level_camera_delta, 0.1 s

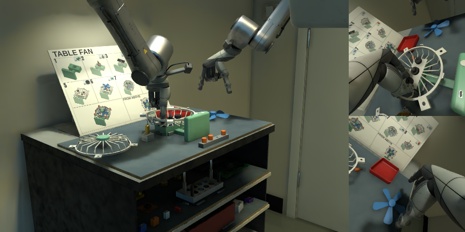R 137 233 1297, 0 100 0, -73 0 68, 74, tips 9 -10 133, 17 112 134, 6 47 80, -11 43 71. L -41 283 1096, 1 100 0, 8 0 -100, 9, tips 15 -31 134, 17 -66 136, 7 -47 80, -11 -43 71. Camera 346, 0 25 97, 100 2 0

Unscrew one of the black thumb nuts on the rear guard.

R500500500i500500500m500500500r500500499 L500501501500484500491t502484496i503515494m500500496r500500498
